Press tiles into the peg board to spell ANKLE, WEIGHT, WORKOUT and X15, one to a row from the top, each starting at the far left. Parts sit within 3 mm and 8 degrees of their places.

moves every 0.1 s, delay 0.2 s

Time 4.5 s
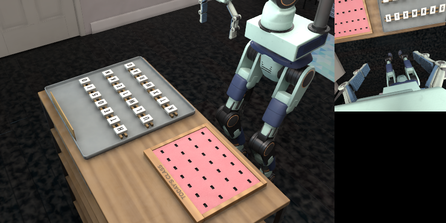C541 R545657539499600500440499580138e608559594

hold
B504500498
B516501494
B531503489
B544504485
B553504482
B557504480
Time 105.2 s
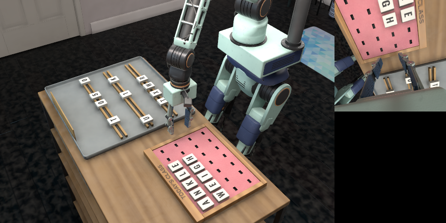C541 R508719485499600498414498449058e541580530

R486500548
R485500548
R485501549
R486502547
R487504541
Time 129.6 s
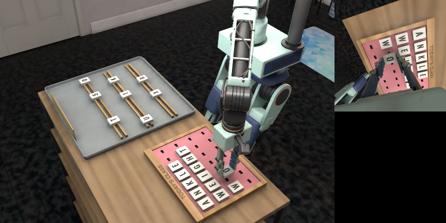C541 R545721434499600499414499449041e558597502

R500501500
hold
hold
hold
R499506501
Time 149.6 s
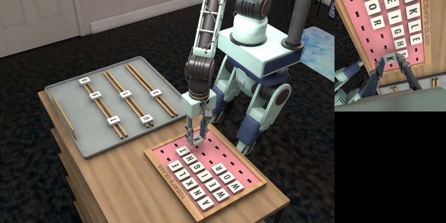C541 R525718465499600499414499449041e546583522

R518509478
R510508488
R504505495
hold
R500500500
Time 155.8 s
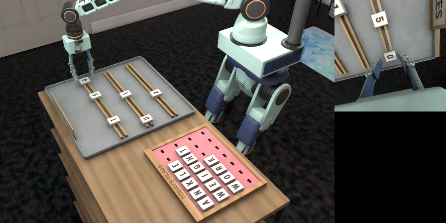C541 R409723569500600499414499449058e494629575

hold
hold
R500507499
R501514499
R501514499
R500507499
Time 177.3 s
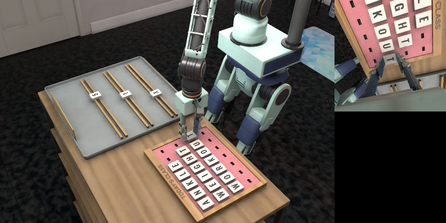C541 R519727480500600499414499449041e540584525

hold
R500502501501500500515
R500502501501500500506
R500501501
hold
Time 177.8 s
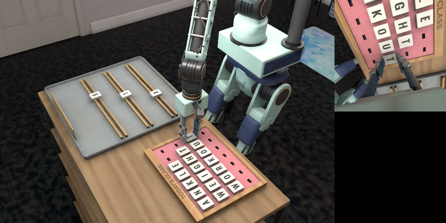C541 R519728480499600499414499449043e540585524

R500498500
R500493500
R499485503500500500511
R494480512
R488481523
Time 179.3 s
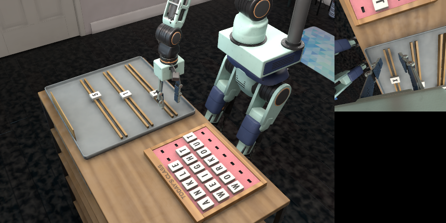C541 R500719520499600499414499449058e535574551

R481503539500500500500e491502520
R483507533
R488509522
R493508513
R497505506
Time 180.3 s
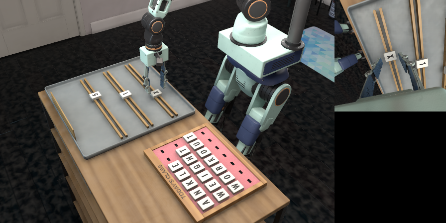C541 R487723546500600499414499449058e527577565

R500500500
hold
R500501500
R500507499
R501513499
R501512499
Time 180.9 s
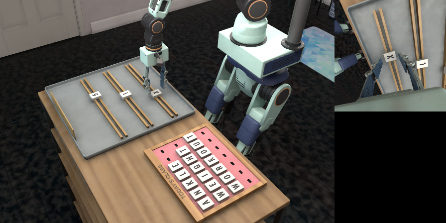C541 R487724545499600499414499449058e527577565

R500507500
hold
hold
R500500499500500500472
hold
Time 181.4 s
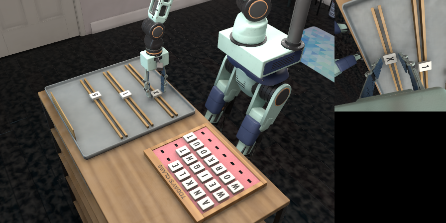C541 R487728545500600499414499449058e524579563

hold
hold
hold
hold
R500498500
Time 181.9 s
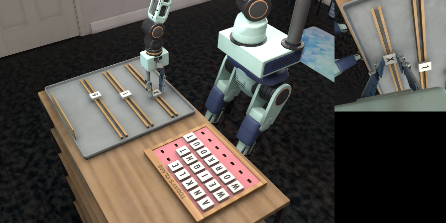C541 R487728545500600499414499449041e524580563

R500491500
R502484498
R509478489
R516478479
R524485467
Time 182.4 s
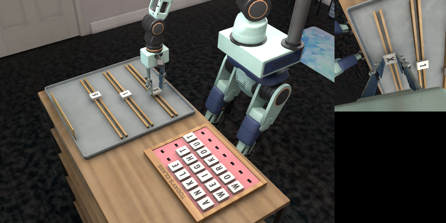C541 R488723544499600499414499449041e527577564

R529493459
R530498455
R530500454
R529501454
R529501455
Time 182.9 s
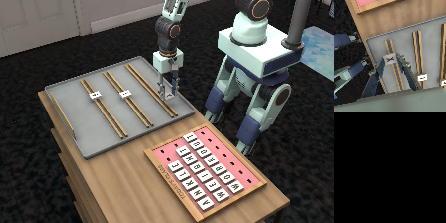C541 R502717524499600500414499449041e537572555

R531500456
R532500457
R532500456
R531500456
R531500456
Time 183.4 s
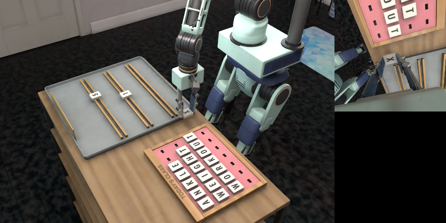C541 R518718499499600500414499449041e543573541

R531500456
R531500455
R533500454
R532500455e517511474
R531500455
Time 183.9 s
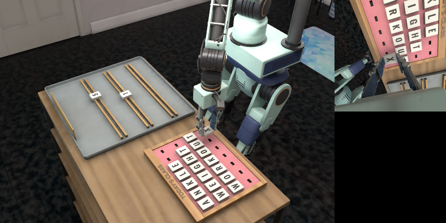C541 R535718474500600500414499449041e550577527

R532500455
R531500456
R532500455
R532501456
R528504461
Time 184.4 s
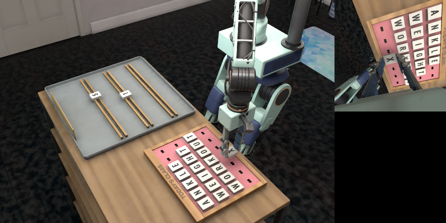C541 R552718450500600500414499449041e559585513

R522506468
R515508478
R508508488
R502505495
R500502498
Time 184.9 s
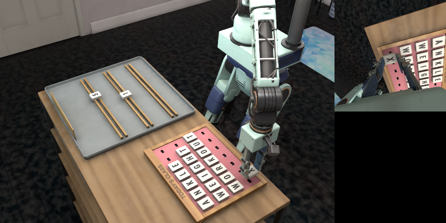C541 R564721432499600500414499449041e565595501

hold
hold
hold
R499505500
R498511499
R498513499
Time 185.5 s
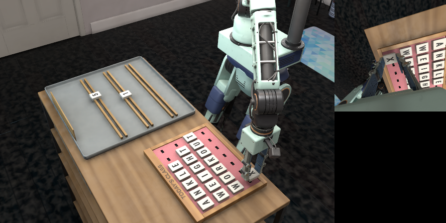C541 R564722431500600499414499449041e565597500

R499510499
R500508500
R500508501
R500509501
hold
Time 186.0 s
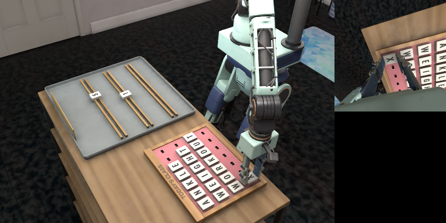C541 R564726431499600499414499449041e565600499

hold
R500502501
R500502501500501500515
R500501501500501500506
hold
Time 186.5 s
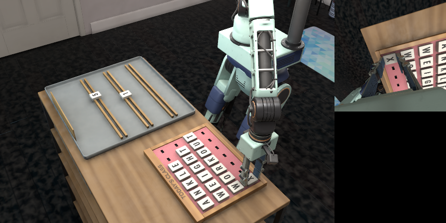C541 R564728431500600499414499449041e565600498

R501500500
R500499500
R500493500
R498486501500500500511
R490482510
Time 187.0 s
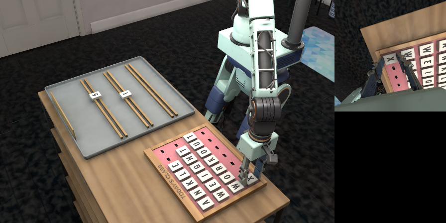C541 R564728432500600499414499449047e565600498

R480483520
R471488529
R464494535
R463497537
R463498538
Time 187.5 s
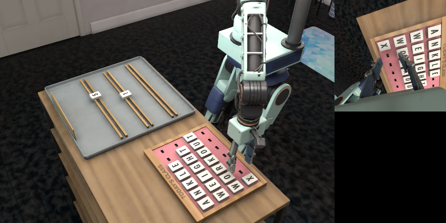C541 R554720441500600499414499449058e561592506

R464499538
R463499538
R463499537
R463500538
R462501539
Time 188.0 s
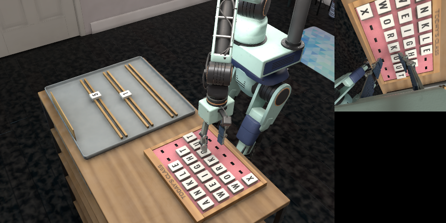C541 R534719462500600498414499449058e551584518

R463501538
R463501538
R463500537
R463500537e487497519
R464500538
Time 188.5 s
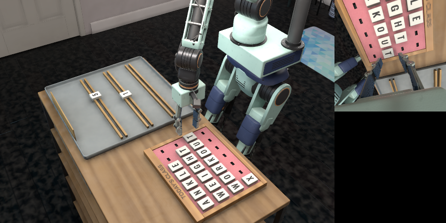C541 R514719483500600499414499449058e541580530

R465500537
R464500537
R463500538
R464500538
R463500539
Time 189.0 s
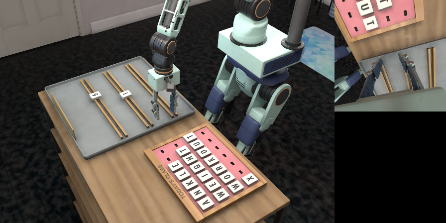C541 R495719504500600499414499449058e532579542

R463500538
R463499537
R464499537
R464501536
R463503536
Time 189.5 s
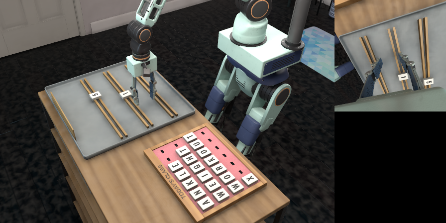C541 R475719525500600499414499449058e524581555

R466506532
R473507526
R482508518500499501500
R490508511
R495505505
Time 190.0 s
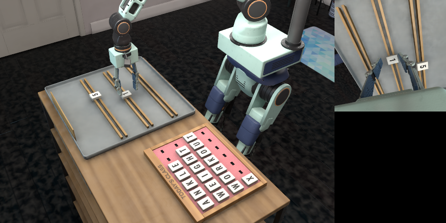C541 R458722542500600499414500449058e515588565

R498502501
hold
R500500500
hold
hold
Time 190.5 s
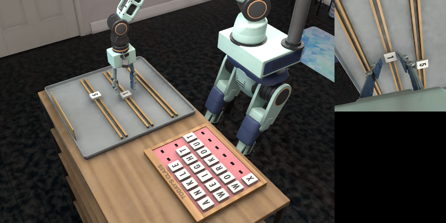C541 R456724544500600499414499449058e513590567

hold
R500507501
R499513501
R499511500
R500506500
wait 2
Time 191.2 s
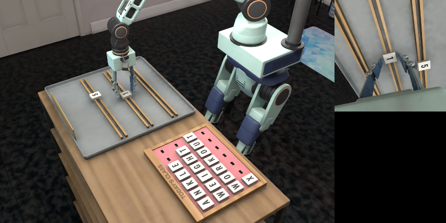C541 R456727544500600499414499449058e511592567

R500500500500500500472
hold
hold
hold
hold
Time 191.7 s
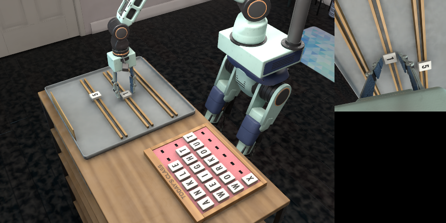C541 R456728545500600499414499449050e511592567

hold
R500499500
R500492500
R501484498
R509478491
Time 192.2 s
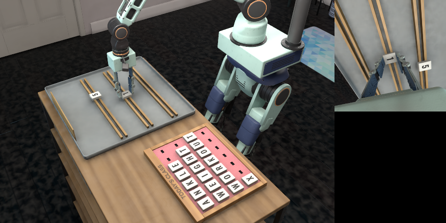C541 R456728545500600499414499449041e511592567

R519477482
R529483472
R536493465
R538499462
R538500461
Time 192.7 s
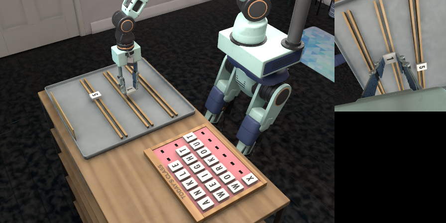C541 R463718537499600499414498449041e519584564

R538500461
R538501463
R538500462
R538499462
R537499462e518497475
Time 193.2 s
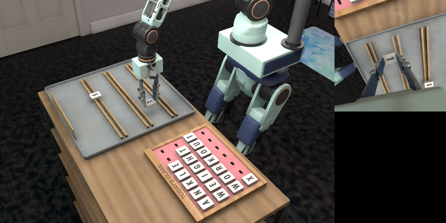C541 R484718516499600499414499449041e528579552

R537499462e518498475
R538499462e517499478
R539500461
R538500462
R537499463
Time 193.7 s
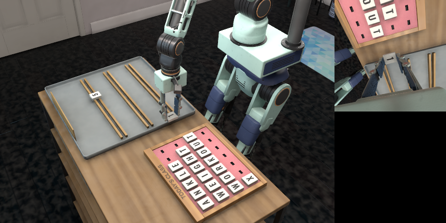C541 R504717495499600499414499449041e537578539

R537499464
R538500464
R537501463
R537502462
R538501462
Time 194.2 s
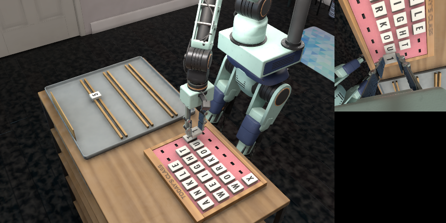C541 R525717474499600499414499449041e546579527

R540500462
R539499463
R538500464
R534504468
R528508474
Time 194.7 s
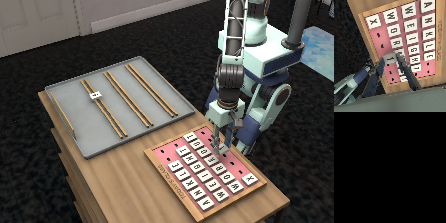C541 R545717453499600499414499449041e555585514

R518509483
R510508490
R504505496
hold
R500500499
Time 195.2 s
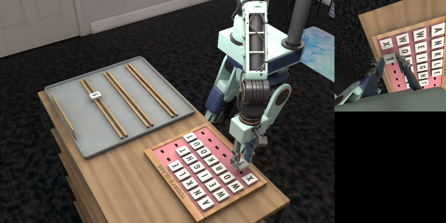C541 R558721441499600499414499449041e561591506

hold
hold
R500500500500501500500
hold
hold
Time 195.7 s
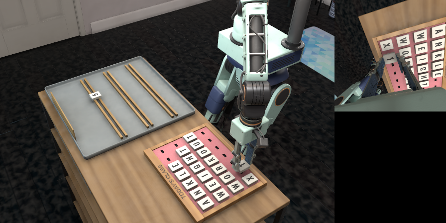C541 R558721440500600499414499449041e561592506

R500505501
R499511502
R499513501
R500510500
R501508500
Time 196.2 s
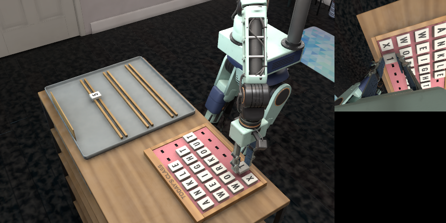C541 R558724441500600499414499449041e561593505

R500507501
R500508501
hold
hold
R499501501500500500514
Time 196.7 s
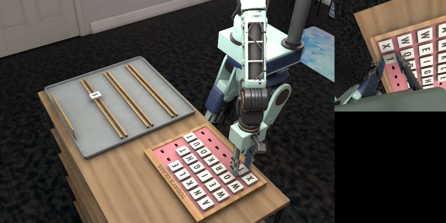C541 R558728441500600499414499449041e561595503

R499501501500500500506
hold
hold
hold
R500493500
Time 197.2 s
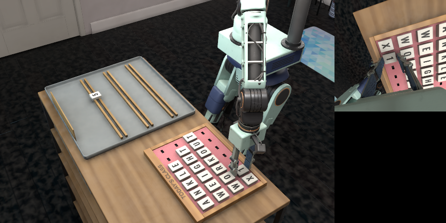C541 R558728441500600499414499449047e561595503

R498486501500500500511
R490481509
R479482518
R466488526
R459495532
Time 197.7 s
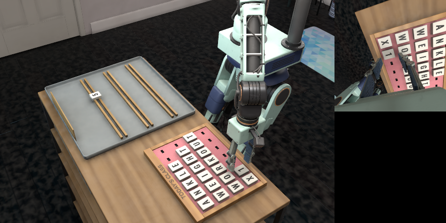C541 R555722444499600499414499449058e560591506

R457499532
R458500531
R458500531501500500500
R459501532
R458500532
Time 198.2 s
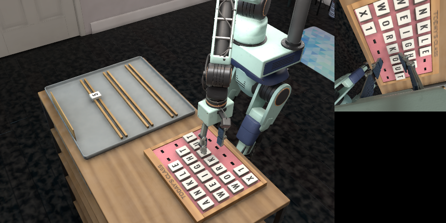C541 R534720461500600498414499449058e550585517

R459499531
R458499532
R458500531
R458500532
R459501532e484501516
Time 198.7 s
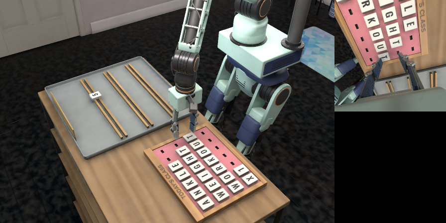C541 R511719478500600499414499449058e539583528

R458501532
R458501532
R456501532
R455500531
R457501530
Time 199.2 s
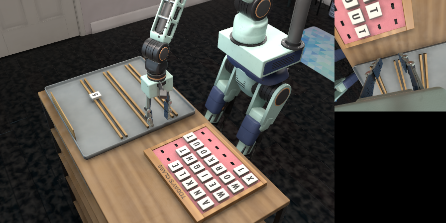C541 R488720496500600499414500449058e529584539

R457502530
R456500531
R457499532
R458500531
R459500530
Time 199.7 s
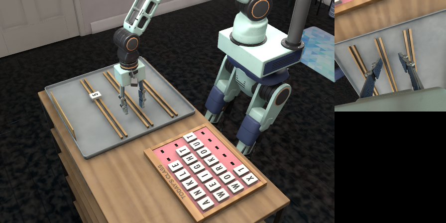C541 R464720513500600499414500449058e518589549

R458500532
R457500533
R457501532
R458501531
R463503528
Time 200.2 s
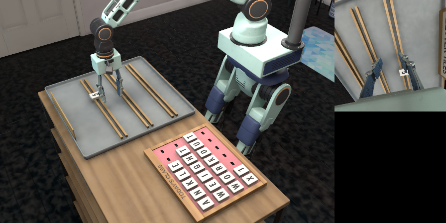C541 R442720531500600499414500449058e508598559

R469506522
R478508515
R488508507500499501500
R495505503
hold
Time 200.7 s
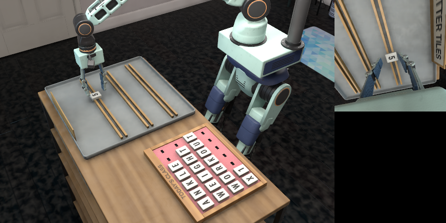C541 R425723543500600499414500449058e500611565

R499500500
hold
hold
hold
R500506499
R500512499
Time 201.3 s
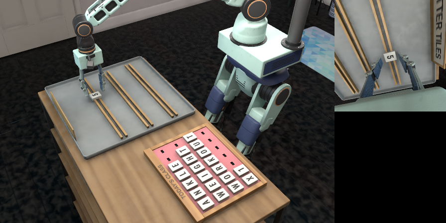C541 R425724543500600499414499448058e499612566

R500511499
R499506499
hold
hold
R500500500500500500472
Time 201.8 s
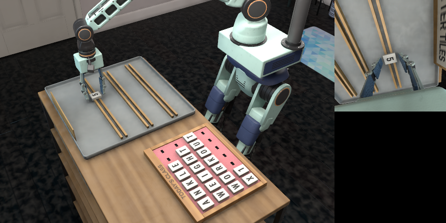C541 R424728543500600499414499448058e498615565

hold
hold
hold
hold
hold
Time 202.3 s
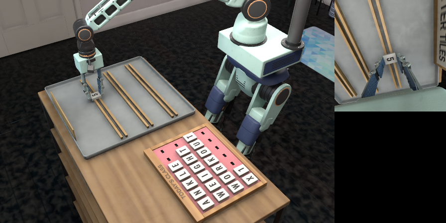C541 R424728543500600499414499448042e498615565

R500498500
R501491500
R503484499
R511478493
R522478485
